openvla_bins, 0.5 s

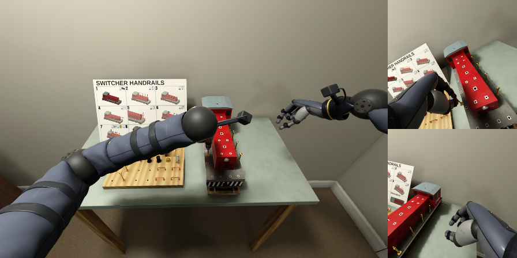R 310 -21 579, -50 61 62, -2 -72 70, 4, tips 15 32 125, 16 60 125, 6 43 74, -10 40 66, -21 39 59. L 46 52 544, 16 70 70, 12 68 -72, 0, tips 15 -40 124, 16 -54 125, 6 -44 67, -10 -41 60, -21 -40 54. Base. Camera 1375, 0 -76 -65

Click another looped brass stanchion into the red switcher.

128 128 128 128 128 128 12 128 128 128 128 128 128 128 128 128 128 128 128 128 128 128 129 143 142 128 128 128 0 128 128 128 128 128 128 128 128 128 128 128 128 128 128 128 128 128 128
